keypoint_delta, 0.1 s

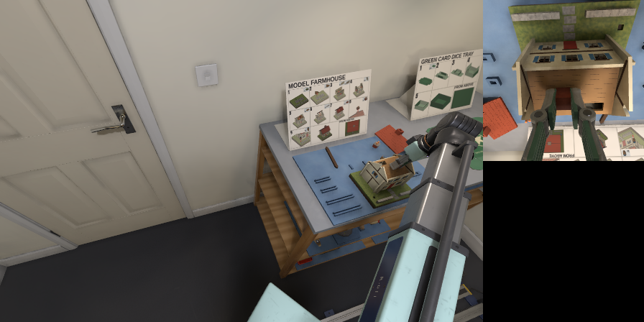R 577 612 489, -6 97 21, -96 0 -29, 17. Base. Camera 1590, 0 77 64, 100 0 0

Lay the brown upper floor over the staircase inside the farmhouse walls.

R500507502495500494509500498 B500500500
